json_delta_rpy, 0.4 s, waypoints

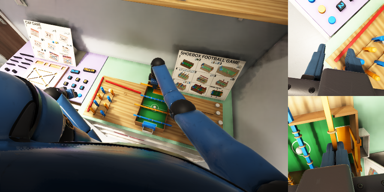R 590 82 107, 0 0 -100, 100 -1 0, 7. L 329 538 196, 40 30 -87, 60 -80 0, 40. Base. Camera 93 19 876, 46 13 -88, 28 -96 0

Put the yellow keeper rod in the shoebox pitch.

{"right": {"position": {"x": -0.9, "y": -0.4, "z": -4.2}, "grip": 0.00}, "left": {"position": {"x": -0.2, "y": -0.3, "z": -0.4}, "rotation": {"roll": -0.1, "pitch": 0.0, "yaw": 0.0}}, "base": {"forward": 0.1, "left": 0.1, "turn_left": 0.0}}
